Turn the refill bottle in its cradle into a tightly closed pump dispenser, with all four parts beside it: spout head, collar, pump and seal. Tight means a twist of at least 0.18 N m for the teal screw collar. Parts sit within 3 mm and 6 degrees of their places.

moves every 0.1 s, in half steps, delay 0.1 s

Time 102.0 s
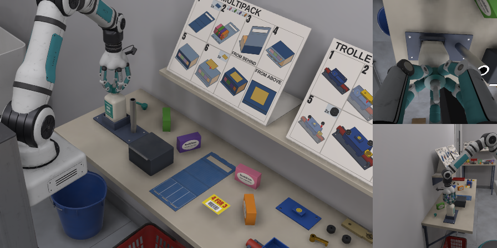C536 R445767664499600490489490401028t500479645i521493646m513518645r487519646l480493645e419647590

Rt500502499i497502499m498497498r502497499l503501499
Rt500499500i501500500m501500500r500501500l499500500
hold
Rt500499500i501500500m500501500r499500500
Rt500499500i501500500r499500500l499499500
Rt500497500i503499500m501502500r498502500l497499500
Rt500491500i507497500m505506500r496506500l492497500
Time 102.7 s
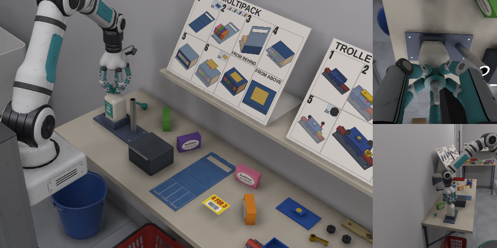C536 R445767664499600490489490401033t500477645i523493646m514520646r485520646l478493645e419647590

Rt500491501r496506500l492497501
Rt500494501i505498501m503504501l494498501
hold
hold
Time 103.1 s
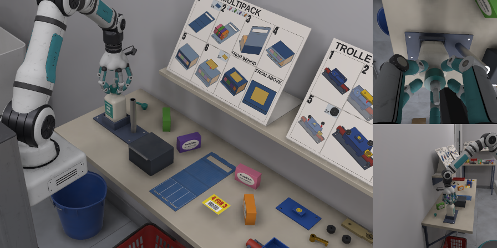C536 R445767664499600490489490401048t500468646i530490646m519526647r481526646l470490646e419647590

R500498497503500500500i501500500
R500498494507500499500
R500498494510500499500
R499498496513500499500
R500498497513496499500
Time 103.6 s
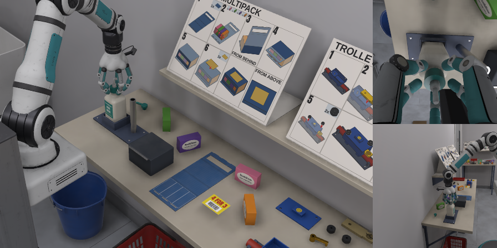C536 R445767664499600494489494401048t500468646i531490647m519526647r481526646l470490646e419645588

R500498497508476500500
R500498497504452502500
R499498496500428500500
R499498496500408500500
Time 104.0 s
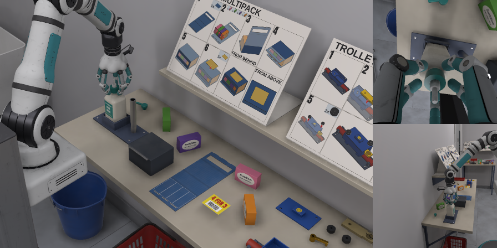C536 R445767664499600501507501400048t500468646i531490647m519526647r481526646l470490646e419644586

R500498497500398500500
R502498496500396500500
R500498497500396500500
R500498497501396501500
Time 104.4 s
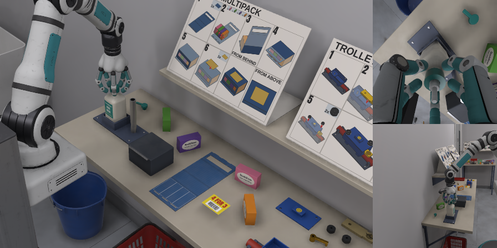C536 R444767663499600500572500431049t500468646i531490647m519526647r481526646l470490646e419644586

R500498497501398501500
R500498497500398500500
R500498497501396499500
R500498497500396500500
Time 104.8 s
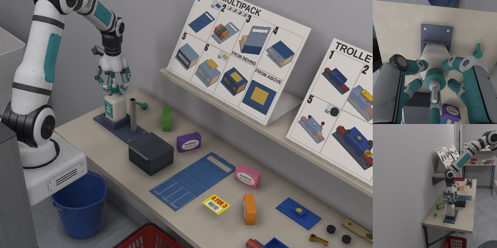C536 R444767663499600500600501502049t500468646i531490647m519526647r481526646l470490646e419644586

R500496497500396500500
R500498497500396500500
R499498496500398500500
R500498497500398500500
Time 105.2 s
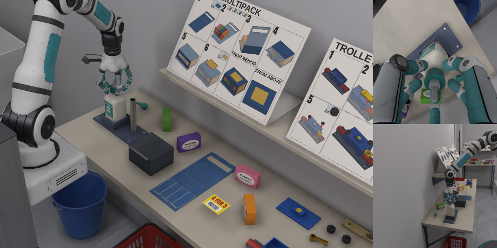C536 R445767663500600499569501572049t500468646i531490647m519526647r481526646l470490646e419644585

R500498497500396500500
R500498497500396500500
R500498497500398500500
R500498497500398500500
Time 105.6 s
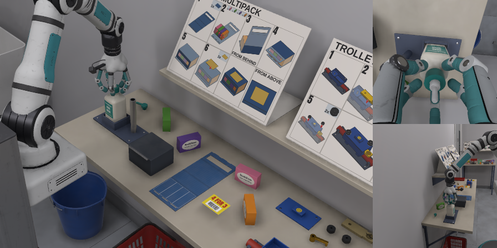C536 R445767663500600499498501600049t500468646i531490647m519526647r481526646l470490646e419644586

R500498497500396500500
R500498497501396501500
R500498497501396501500
R500498497501396499500
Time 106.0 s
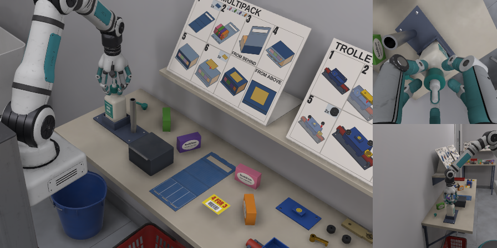C536 R445767663500600500428500569049t500468646i531490647m519526647r481526646l470490646e419644586

R500498497501398499500
R499498496500398500500
R500498497500396500500
R500498497501396499500
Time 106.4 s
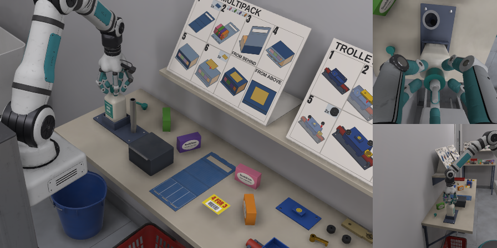C536 R445767664500600500400500499049t500468646i531490647m519526647r481526646l470490646e419644586

R500498497501398499500
R502498496500412500500
R502498496500432500500
R500498497500458500500
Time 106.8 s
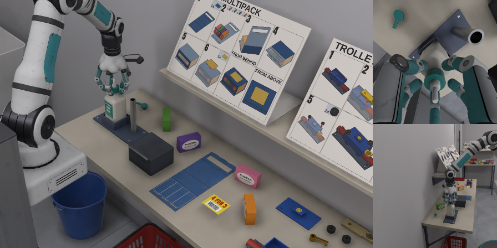C536 R445767664500600501427501431048t500468646i531490647m519526647r481526646l470490646e419644586

hold
hold
R502496496501500501500m499499500
R503494497t500503500i496501500m497496500r502498500l503501500
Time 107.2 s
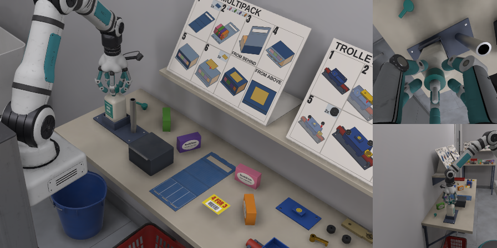C536 R445767664500600500441500419048t500468646i531490647m519526647r481526646l470490646e419644586

Rt500504500m497496500r502497500l504502500
R500496497t500504500i495502500m497496500
Rt500504500i495502500m497496500r502497500l504502500
Rt500504500i495502500m497496500r502497500l504501500
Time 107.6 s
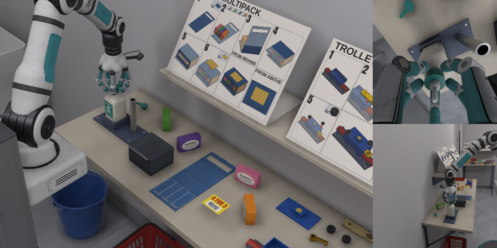C536 R445767664499600501442500419041t500472646i527491647m516522647r483524646l473491646e419644585

Rt500504501i495502500m497496500r502497501l504501501
Rt500504500i495502500m497495499r502497500l504501500
R500498497501500499500t500505500i495501500m499499499r503496500l501500500
Rt500500499i499500499r503496500
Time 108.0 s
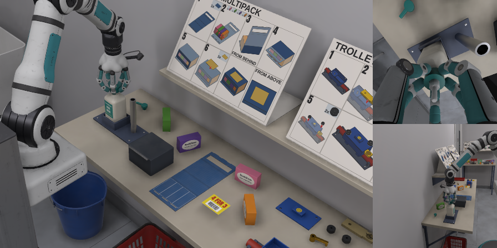C536 R445767664500600501442500419033t500476647i522493647m514519647r485521647l476492647e419643585

Rt500504498i494502497m496494497r502496498l506502497
R500498497500502500500t500511495i485505492m490486492r508489493l516505492
R500498497500516500500t500517492i477507487m486480487r513483488l523508487
R499498499500532500500t500513493i481506490m489484490r510486491l519506490
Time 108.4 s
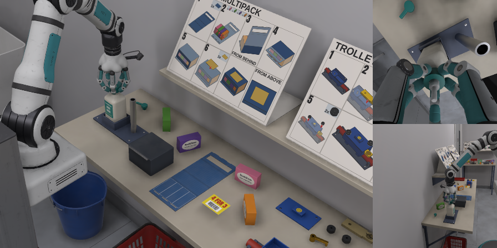C536 R445767664500600501441501419030t500477647i521493647m513518647r486519646l477493647e419643585

R499496499500550500500
R499496499501562501500m488484490l518504491
R500496497501568501500
R502498496500568500500
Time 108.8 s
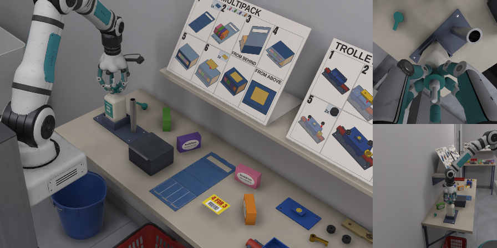C536 R445767664500600501417501444029t500478646i520493647m513517646r487519646l478494646e419643585

R500498497500568500500t500513493i481507489m487484489r509484490l520504490
R499498499501570501500t500515492i479508487m486482487r511483489l522505488
R500498497501570501500t500517491i476509485m484480485r512481487l524506486
R500498497500568500500i475509484m484479484r513480486l525507485
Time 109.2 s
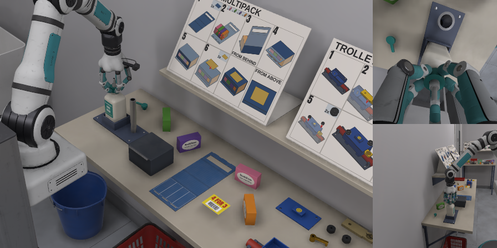C536 R445767664500600501400501493029t500478646i520494646m513517646r487519646l478493646e419643585

R500498497500568500500m484479485
R500498497500568500500t500517491
R500498497501570501500
R500496497501570501500
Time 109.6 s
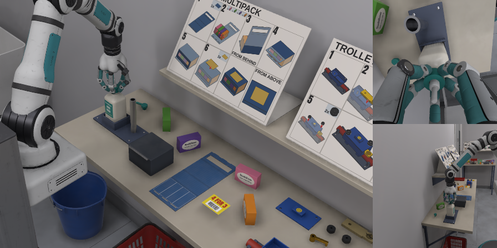C536 R445767663501600500410501544028t500478646i520494646m512517646r487519646l478493646e418643585

R500496497501568501500
R501498499500568500500
R501498499500568500500
R499498499501568501500
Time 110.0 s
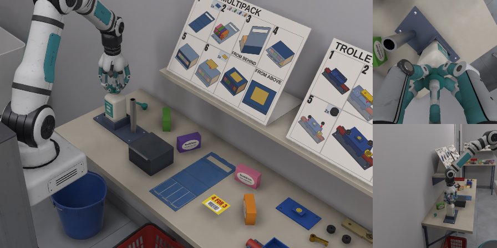C536 R445767663501600500444500583028t500478646i520494646m512517646r487519646l478493646e419643585

R500498497501570501500
R500498497500570500500
R500498497500568500500
R500498497501568501500
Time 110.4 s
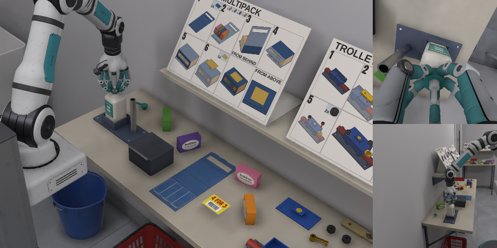C536 R445767663500600500493500600028t500478646i520494646m513517646r487519646l478493646e419644585

R502498496501570501500
R500498497500570500500
R499498496500568500500
R499498496501566501500
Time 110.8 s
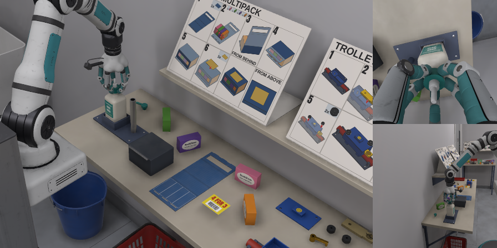C536 R445767663500600500544500590028t500478646i520494646m513517646r487519646l478493646e419644585

R502496496501562501500
R500496497500554500500
R500498497500532500500t500515492i479508487m487481487r512483488l522505488
R500498497t500512494i483507490m489485490r509486491l519503491
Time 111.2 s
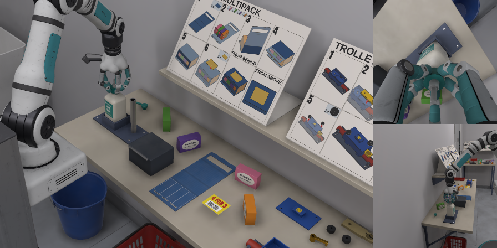C536 R445767663499600500580501560028t500478646i520494646m513517646r487519646l478493646e419644585

R500498497500502500500
hold
Rl519504490
R500498497501502499500
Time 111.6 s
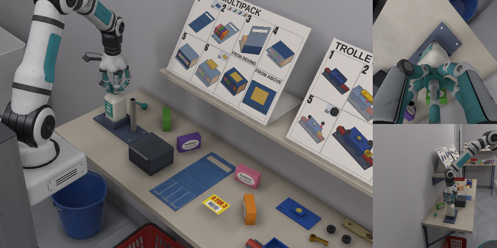C536 R445767663499600500583501556029t500478646i520494646m513517646r486519646l478492646e419644585

R500498497501520499500
R500496497501538501500
R500496497501554501500
R502498496500564500500
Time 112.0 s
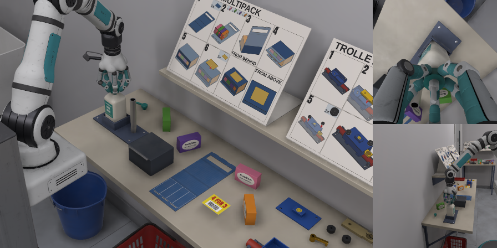C536 R444767663499600500590501544029t500478646i520494646m513517646r486519646l478492646e419644585

R500498497500568500500t500514493i481507489m489483489r511485490l520505489
R500498497500570500500t500515492i479507488m488481488r512483489l522506488
R500498497500570500500t500517491i477508486m486479486r513481487l524507486
R500498497500566500500t500518490i476509484m485479485r514480486l525507485
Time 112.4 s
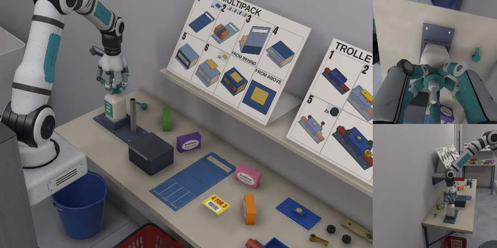C536 R444767663499600500600501494029t500478646i520494646m513517646r487519646l478493646e419644585

R500498497500558500500l525506485
R502498496500548500500
R502498496501528501500t500515492i479508487m487482488r511483489l522505488
Rt500512494i483507491m489485491r509486492l518504491
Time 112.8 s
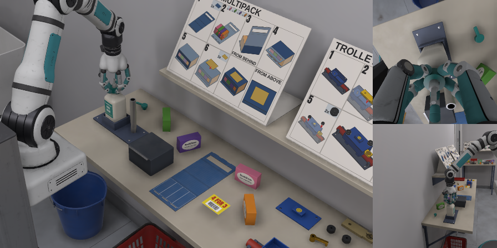C536 R445767664499600500588501452028t500478646i520494646m513517646r487519646l478493646e419644585

hold
Ri482507490r509486491
R500498497500502500500
R499498499500520500500
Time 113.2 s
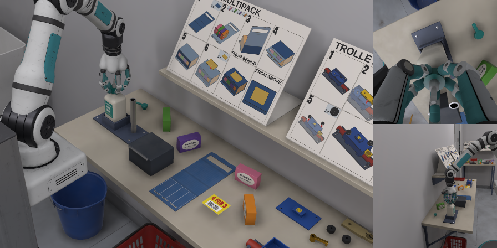C536 R445767663499600501586502449029t500478646i520494647m513517647r487519646l478493646e419644585

R499498499500538500500
R500498497500554500500
R499498496500564500500
R500498494500568500500
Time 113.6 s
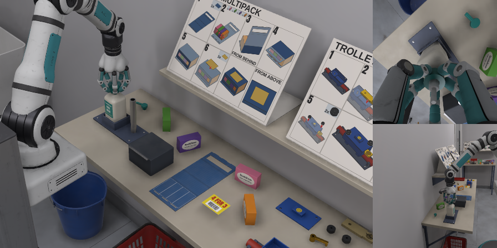C536 R445767664499600501565501424029t500478646i520494647m513517647r487519646l478493646e419644585

R502498496500568500500t500515493i480507488m487482488r511484490l521504489
R500498497500570500500t500516491i477508486m486480486r512482488l523505487
R499498499500568500500t500518490i475509484m484479484r513480486l525506485
R499498499500560500500
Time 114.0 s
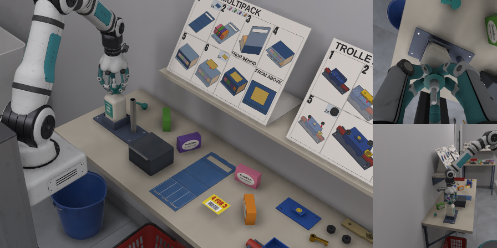C536 R445767664500600501518501402028t500478646i520494646m513517646r487519646l478493646e419644585

R500498497501550501500t500515492i479508487m487482488r511483489l522505488
R500496497501530501500t500513494i482507490m489485491r509486492l518504491
R500496497500510500500
hold
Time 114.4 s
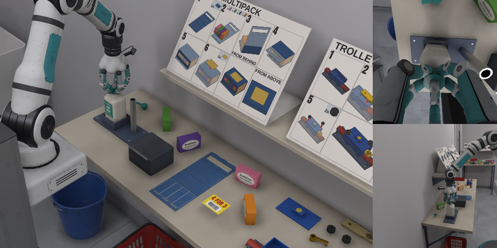C536 R445767664499600501488501401029t500478646i520494646m513517647r486519646l478493646e419644585

Rr510486491
Rt500510495i486505493m492488493r507489494l514503493
Rt500503499i495502498m497496498r503496498l505501498
Rt500499500i501500500m500501500r500501500l499500500
hold
Rm500501500r499500500
Rt500499499i500500499m500500499r499500499l500500499
Rt500497499i502499499m502502499r498502499l498499499
Rt500493500i508497500m505506500r496506500l494498500
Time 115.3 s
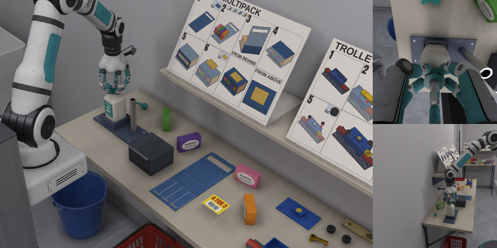C536 R445767664500600501488501401034t500475646i522493647m514519647r485521646l476492647e419644585

Ri508497500m505506500l493497500
Rm503504500l496499500
Rr500501500
hold
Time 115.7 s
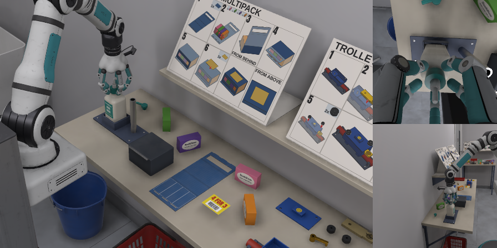C536 R445767664500600501488501401047t500469647i530490647m519525647r481526646l470490646e419644585

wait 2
R500498497500496500500
R500498497500478500500
R500498497500454500500
R500498497500426500500
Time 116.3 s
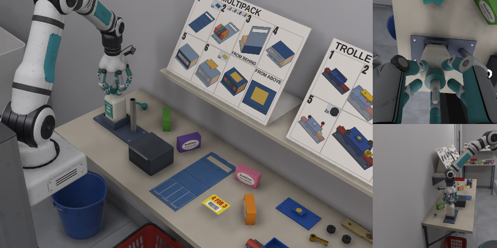C536 R445767664500600501495501400047t500469647i530490647m519525646r482526646l470490646e419644585

R502498496501404499500
R502498496501396499500
R500498497500394500500
R500498497500394500500
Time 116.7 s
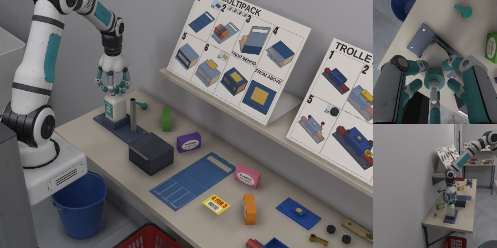C536 R445767664500600501558501418047t500469647i530490647m519525646r482526646l470490646e419644585

R500498497500394500500
R500498497500394500500
R500498497500394500500
R500498497501394499500
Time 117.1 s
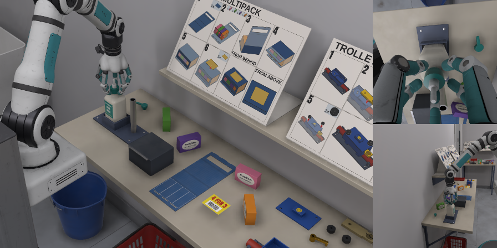C536 R445767663499600500599501485047t500469647i530490647m519525646r482526646l470490646e419644586

R500498497501394499500
R500496497500394500500
R500496497500394500500
R500498497500396500500
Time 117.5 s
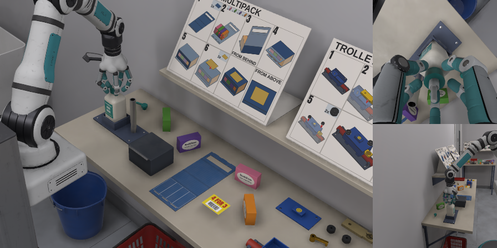C536 R445767663500600500579500561047t500469647i530490647m519525646r482526646l470490646e419644585

R500498497500396500500
R500498497501394499500
R499498496501394499500
R499498496500394500500
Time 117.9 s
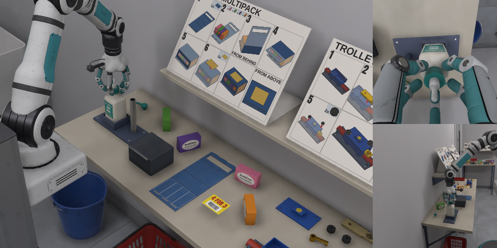C536 R445767663500600500512500599047t500469647i530490647m519525646r482526646l470490646e419644585

R500498497500398500500
R501498499501416499500
R500498497501438499500
R499496496500466500500
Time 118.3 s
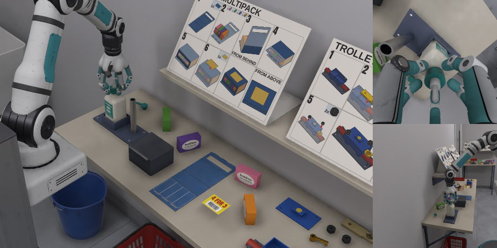C536 R445767663500600501442500581047t500469647i530490647m519525646r482526646l470490646e419644585

hold
hold
hold
Rt500504500i497501500m498498500r501498500l503501500
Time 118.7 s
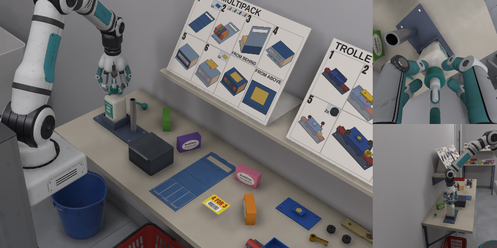C536 R445767663500600500430500572047t500469647i530490647m519525646r482526646l470490646e419644585

Rt500505500i495502500m497496500r502496500l504501500
Rt500505500l504501500
Rt500505500i495502500m497496500r502496500l504501500
Rt500505500i495501500m497496500r502497500l504501500
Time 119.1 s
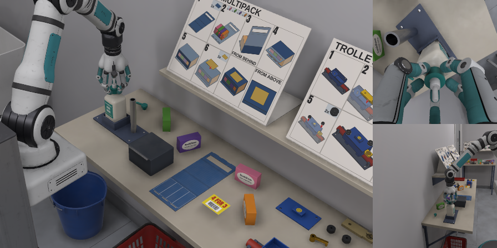C536 R445767663500600500431500572038t500474647i526492647m516522647r483523646l473492646e419644585

Rt500505500i495501500m497496500r503497500l504501500
Rt500500499i495502500m500499500r503497500l504501500
Rt500499499i499500499m500500499r500501500l505501500
Rt500506498i494502497m495494497r503495498l505502498
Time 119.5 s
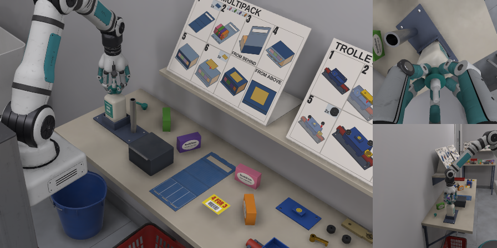C536 R445767663500600500431500572034t500476647i523493648m515520647r485521647l477492647e419644585

Rt500514495i484505491m489485492r509487492l514505492
Rt500518492i477508487m485480487r513481488l521507487
Rt500514493i482506490m488484489r511485490l517505490
R500498497m488484490
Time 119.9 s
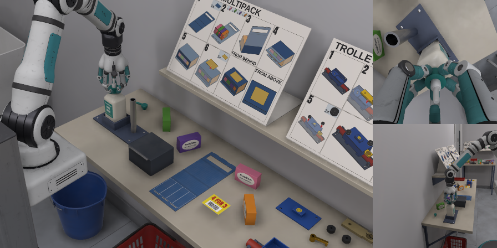C536 R445767663500600500431500572030t500479646i521494646m514519647r486519646l479493646e419644585

Ri483505491r511486491
Rl516506491
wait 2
R500498497500514500500
R500498497500532500500
R500498497500546500500
